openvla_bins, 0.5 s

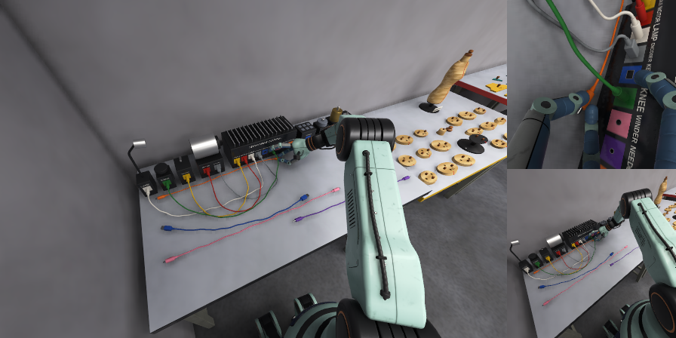R 124 -58 935, -75 30 59, -26 -95 15, 44, tips 0 -12 146, 57 33 147, -11 6 147. Base. Camera 681, 0 -67 -75

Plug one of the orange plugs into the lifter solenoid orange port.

149 128 129 128 128 128 77 128 128 128 128 128 128 127 128 128 128 128 128
